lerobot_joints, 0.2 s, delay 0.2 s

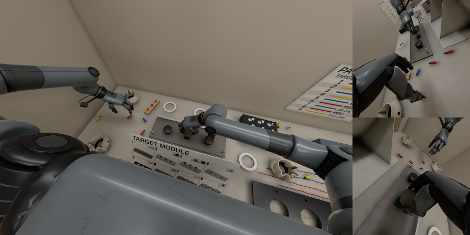R joints 50 45 -78 114 66 -44 -15, 416 42 85, 0 0 -100, -2 100 0, 46, tips 17 15 124, 26 77 125, 6 77 124, -14 43 56. L joints 37 104 -69 103 145 -46 -90, 410 433 133, 0 0 -100, -36 93 0, 70, tips 17 -4 124, 27 -90 125, 6 -90 125, -13 -40 66. Torso joints 747. Base. Head 17 57. Camera 117 21 688, 52 16 -84, 29 -96 0
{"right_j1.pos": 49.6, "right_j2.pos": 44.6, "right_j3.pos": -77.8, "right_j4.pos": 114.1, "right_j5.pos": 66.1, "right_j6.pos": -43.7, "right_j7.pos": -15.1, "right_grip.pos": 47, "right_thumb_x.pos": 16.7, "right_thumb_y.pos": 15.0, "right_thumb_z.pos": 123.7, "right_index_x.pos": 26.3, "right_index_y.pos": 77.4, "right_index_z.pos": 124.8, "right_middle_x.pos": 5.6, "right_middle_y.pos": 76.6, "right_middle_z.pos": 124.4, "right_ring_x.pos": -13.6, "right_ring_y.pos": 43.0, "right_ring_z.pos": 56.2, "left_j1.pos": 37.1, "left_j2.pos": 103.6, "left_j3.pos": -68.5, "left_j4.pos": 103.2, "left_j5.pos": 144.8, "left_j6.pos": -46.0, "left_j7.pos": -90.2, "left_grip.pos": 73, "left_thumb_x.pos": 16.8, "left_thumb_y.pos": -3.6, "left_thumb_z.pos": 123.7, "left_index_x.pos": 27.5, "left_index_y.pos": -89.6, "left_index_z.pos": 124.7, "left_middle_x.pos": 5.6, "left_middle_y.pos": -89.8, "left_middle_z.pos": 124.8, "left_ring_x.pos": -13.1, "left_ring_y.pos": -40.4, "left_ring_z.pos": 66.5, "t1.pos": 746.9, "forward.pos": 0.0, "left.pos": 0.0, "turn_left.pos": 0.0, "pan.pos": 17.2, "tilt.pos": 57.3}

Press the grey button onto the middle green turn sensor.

{"right_j1.pos": 48.9, "right_j2.pos": 43.8, "right_j3.pos": -78.5, "right_j4.pos": 112.7, "right_j5.pos": 65.5, "right_j6.pos": -42.8, "right_j7.pos": -15.8, "right_grip.pos": 32, "right_thumb_x.pos": 19.4, "right_thumb_y.pos": 46.8, "right_thumb_z.pos": 115.7, "right_index_x.pos": 25.4, "right_index_y.pos": 60.1, "right_index_z.pos": 121.7, "right_middle_x.pos": 5.6, "right_middle_y.pos": 60.2, "right_middle_z.pos": 119.5, "right_ring_x.pos": -13.5, "right_ring_y.pos": 43.1, "right_ring_z.pos": 56.3, "left_j1.pos": 37.1, "left_j2.pos": 103.6, "left_j3.pos": -68.5, "left_j4.pos": 103.2, "left_j5.pos": 144.8, "left_j6.pos": -46.0, "left_j7.pos": -90.2, "left_grip.pos": 72, "left_thumb_x.pos": 16.8, "left_thumb_y.pos": -3.5, "left_thumb_z.pos": 123.8, "left_index_x.pos": 27.4, "left_index_y.pos": -89.7, "left_index_z.pos": 124.6, "left_middle_x.pos": 5.6, "left_middle_y.pos": -90.0, "left_middle_z.pos": 124.8, "left_ring_x.pos": -13.2, "left_ring_y.pos": -40.4, "left_ring_z.pos": 66.6, "t1.pos": 746.9, "forward.pos": 0.0, "left.pos": 0.0, "turn_left.pos": 0.0, "pan.pos": 17.1, "tilt.pos": 57.3}
